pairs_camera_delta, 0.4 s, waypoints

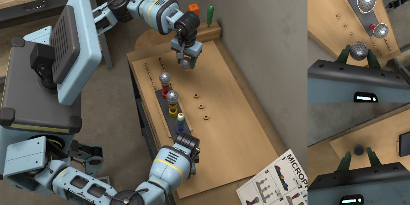R 122 259 1311, 6 57 82, -16 -81 57, 49. L 131 -159 1372, 7 55 83, -85 -41 34, 50. Base. Camera 1291, -6 -56 -83

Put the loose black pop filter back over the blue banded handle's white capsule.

R: position x=+1 y=+10 z=+15 rotation rx=+0.1 ry=+0.1 rz=-0.1 | L: position x=+0 y=+0 z=+0 grip=-10
